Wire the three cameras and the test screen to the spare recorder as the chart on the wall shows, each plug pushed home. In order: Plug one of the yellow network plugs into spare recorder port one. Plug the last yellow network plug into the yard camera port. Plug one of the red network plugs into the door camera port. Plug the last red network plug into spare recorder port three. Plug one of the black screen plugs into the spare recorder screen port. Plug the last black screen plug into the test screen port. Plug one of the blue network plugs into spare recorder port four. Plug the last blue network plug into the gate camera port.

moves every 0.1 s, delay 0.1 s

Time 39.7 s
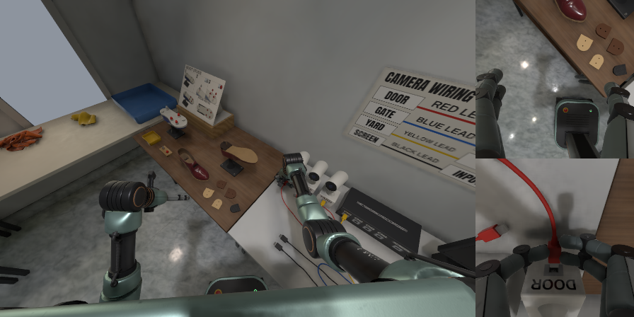C549 R565688368510599514421500561011t500485629i512513631m488513631e561620281 L433636318499591542600499506126t500575645i512426647m488426647e432632229

R504499502
R504499503t500507497
R503499503
R503499503
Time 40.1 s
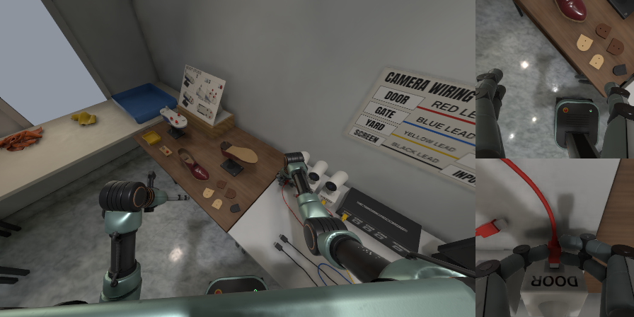C549 R566688369510599514421500561011t500485629i512513630m488513631e562619282 L433636318499591542600499506126t500575645i512426647m488426647e432632229

R504498503
R505498504
R505499505t500509496i500490493m500491495
R505499505t500510495i500489493m500490494
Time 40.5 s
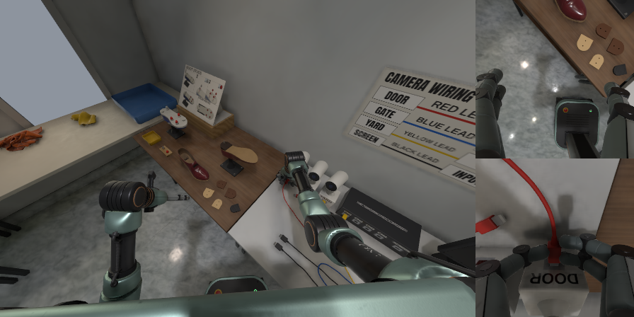C549 R568688370510599513421500561011t500485629i512513630m488512630e562618284 L433636318499591542600499506126t500575645i512426647m488426647e432632229

R506499505t500511494i500488492m500489494
R506498506
R507498507
R508498507
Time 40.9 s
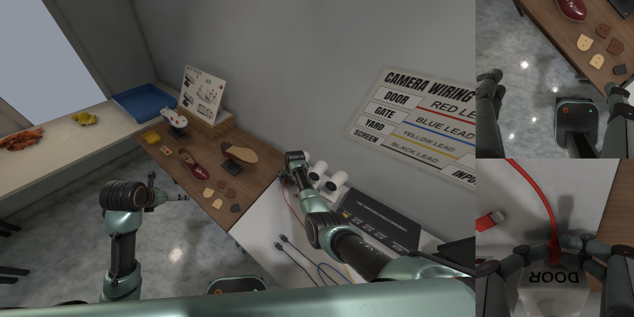C549 R568688372510599513421500561011t500485629i512513630m488512630e563617286 L433636318499591542600499506126t500575645i512426647m488426647e432632230

R507498507
R507498506
R508498507
R509498508
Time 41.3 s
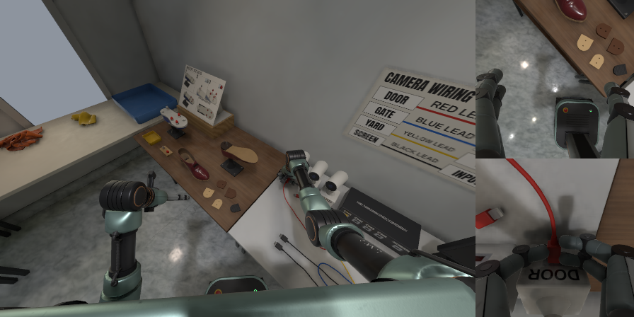C549 R569688373510599513421500561011t500485629i512513630m488512630e564616287 L433636318499591542600499506126t500575645i512426647m488426647e432632230

R510498510t500513492i500489495
R501499500
hold
hold
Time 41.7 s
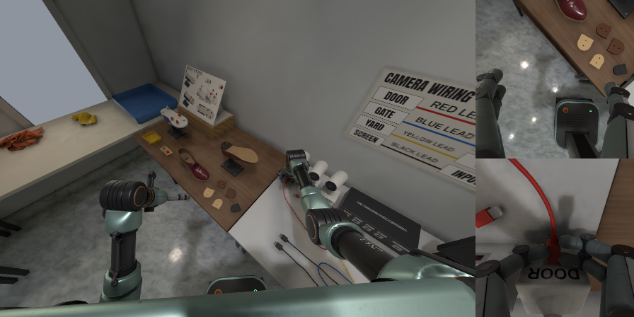C549 R569688372511598514421500561011t500485629i512513630m488512630e563617286 L433636318499591542600499506126t500575645i512426647m488426647e432632230

hold
R502499500500500500500
hold
R501498500
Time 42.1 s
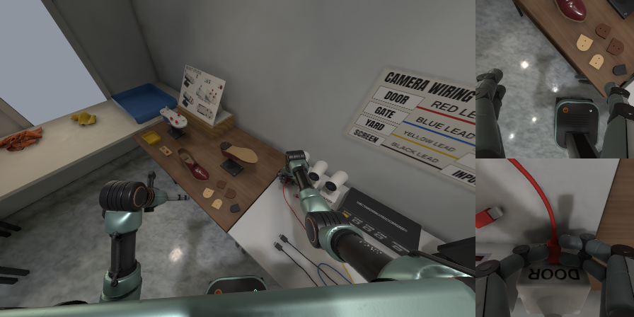C549 R569688372510599514421500561010t500485629i512513630m488512630e563617286 L433636318499591542600499506126t500575645i512426647m488426647e432632230

R500498498
hold
Rt500511493i500490494m500490494
R499498498t500509495i500492496m500492496
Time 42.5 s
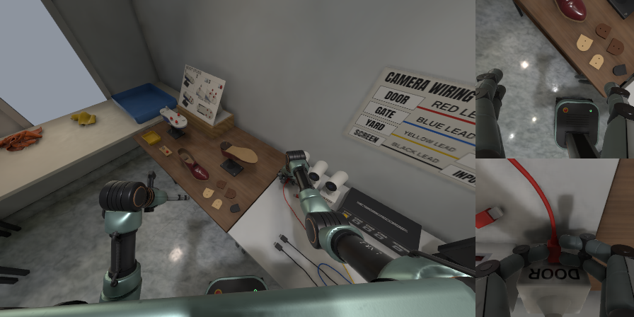C549 R569688371510599514421500561010t500485629i512513630m488512630e563617285 L433636318499591542600499506126t500575645i512426647m488426647e432632229

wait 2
R500499500t500505498i500496498m500496498
R501499502t500500499i500499500m500499500
Rt500498500i500502500m500501500
R501498500t500497500i500503500m500503500
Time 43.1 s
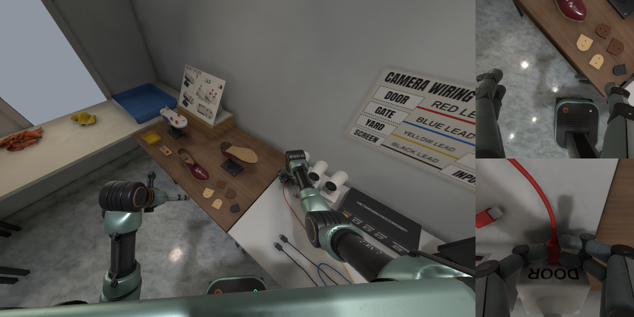C549 R569688372510599513421500561013t500483629i512513631m488513631e563617286 L433636318499591542600499506126t500575645i512426647m488426647e432632229

R499496498t500497500i500505500m500504500
R497492496t500493500i500508500m500509500
R494484492i500507500
R491476488501500500500t500496500
